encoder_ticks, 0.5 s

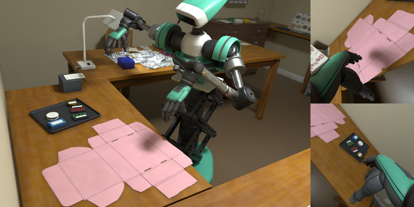R joints 39 99 -2 134 90 -77 44, 407 -292 1080, 0 0 -100, 100 0 0, 96, tips 15 -12 123, 21 106 124, 4 106 125, -13 107 122, -28 104 102. L joints 56 43 -27 105 46 -95 17, 567 247 965, -5 11 -99, -98 21 7, 96, tips 15 12 123, 21 -106 124, 4 -106 125, -13 -107 122, -28 -104 102. Torso joints 214. Base. Camera 1414 807 1525, -70 -55 -46, -65 76 8
2489,3177,2028,3571,3076,1172,2553,96,15,-12,123,21,106,124,4,106,125,-13,107,122,-28,104,102,2688,2534,1739,3244,2572,971,2239,96,15,12,123,21,-106,124,4,-106,125,-13,-107,122,-28,-104,102,214,0,0,2048

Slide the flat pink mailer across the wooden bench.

2511,3029,1992,3503,2958,1121,2484,96,15,-12,123,21,106,124,4,106,125,-13,107,122,-28,104,102,2694,2529,1735,3238,2570,970,2238,96,15,12,123,21,-106,124,4,-106,125,-13,-107,122,-28,-104,102,213,0,0,2048
